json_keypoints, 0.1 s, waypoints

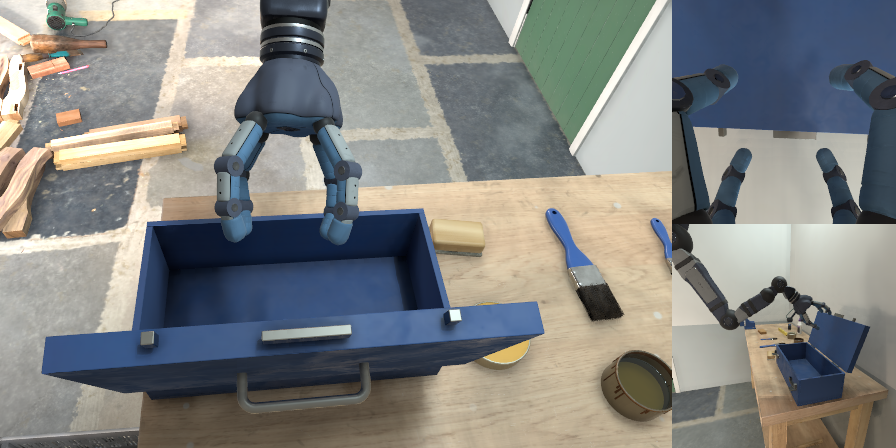R 465 -350 324, 63 -47 -62, 78 35 53, 105, tips 0 -61 146, 60 0 147, 0 60 147, -60 0 147. Base. Camera 707 -506 706, -45 41 -79, 60 79 6
{"arm": {"points": [389.2, -293.0, 398.1, 416.2, -371.6, 291.2, 513.4, -327.9, 357.2], "thumb": [0.0, -60.9, 146.2], "index": [60.4, -0.1, 146.9], "middle": [-0.1, 60.4, 146.9], "ring": [-60.4, 0.1, 146.9]}, "base": [0.0, 0.0, 0.000]}

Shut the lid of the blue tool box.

{"arm": {"points": [436.9, -317.7, 422.1, 457.3, -390.6, 309.8, 558.5, -348.2, 370.9], "thumb": [0.0, -61.3, 147.2], "index": [61.1, -0.1, 147.0], "middle": [-0.1, 61.1, 147.0], "ring": [-61.1, 0.1, 147.0]}, "base": [-0.2, -0.5, 0.001]}
